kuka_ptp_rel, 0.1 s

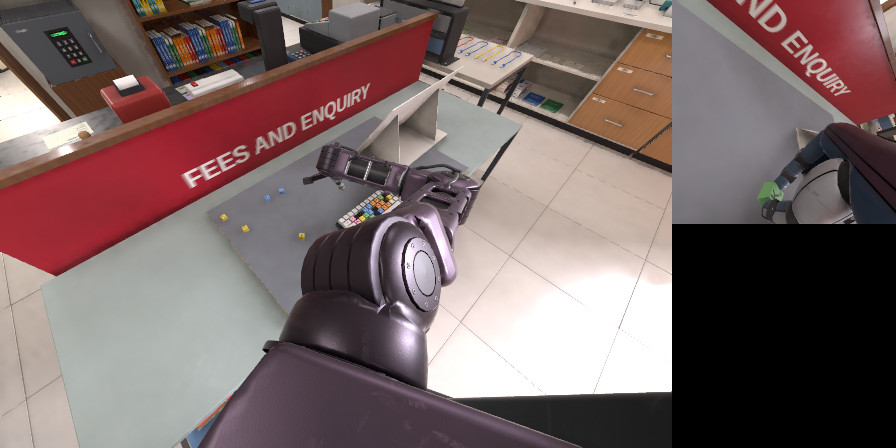R joints -43 53 37 101 23 -76 59, 222 -602 119, -23 -9 -97, 37 -93 0, 4, tips 13 28 105, 13 52 106, 6 37 54, -8 35 49, -18 34 44. Torso joints 715. Base. Head -72 54. Camera 71 -73 676, 18 -55 -81, -95 -30 0

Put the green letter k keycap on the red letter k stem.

PTP_REL {A1 -1.66, A2 0.17, A3 0.53, A4 -1.79, A5 0.74, A6 -1.55, A7 4.81}
GRIP(0.0)
